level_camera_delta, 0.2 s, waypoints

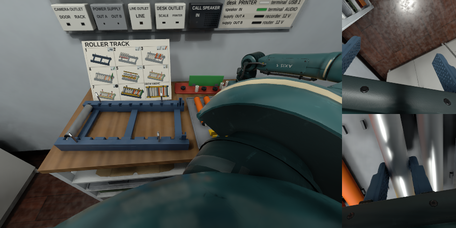R 304 408 468, 0 100 0, 100 0 8, 31. L -528 197 -78, 0 100 0, -65 0 -76, 110. Base. Head -50 45. Camera 454, 0 71 70, 100 0 0

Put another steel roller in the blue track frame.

R492450499500500500488 L500500500 B500500500 E500500
